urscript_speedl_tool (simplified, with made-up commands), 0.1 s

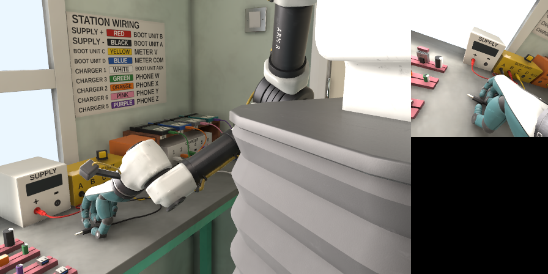R -244 365 662, -27 96 -11, -66 -10 75, 9, tips 17 30 105, 17 65 108, 7 43 74, -10 40 66, -22 39 60. Base. Camera 361, 0 23 97, 100 0 0

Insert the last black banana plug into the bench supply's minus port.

speedl(in_tool([0.000, 0.000, 0.000, 0.00, 0.00, 0.00]), a=5)
rq_move(231)
set_thumb([-0.005, 0.023, 0.001])
set_index([0.005, -0.023, -0.001])
set_middle([0.000, 0.000, 0.000])
set_ring([0.000, 0.000, 0.000])
set_little([0.000, 0.000, 0.000])
set_base([0.000, 0.000, 0.00])
